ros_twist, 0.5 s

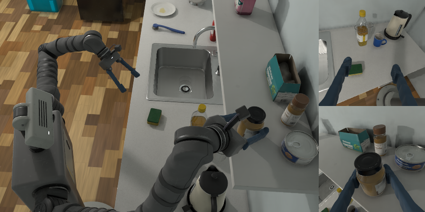R 661 -286 695, 85 32 -41, 36 -93 0, 55. L 422 298 327, 54 -54 -64, -71 -70 0, 100. Camera 276 -660 1338, 19 60 -78, 96 -26 3

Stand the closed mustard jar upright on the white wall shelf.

right_twist: {linear: {x: 0.001, y: -0.001, z: -0.008}, angular: {x: 0.01, y: 0.01, z: 0.00}}
right_gripper: {position: 0.092}
left_twist: {linear: {x: 0.000, y: 0.000, z: 0.000}, angular: {x: 0.00, y: 0.00, z: 0.00}}
left_gripper: {position: 0.100}
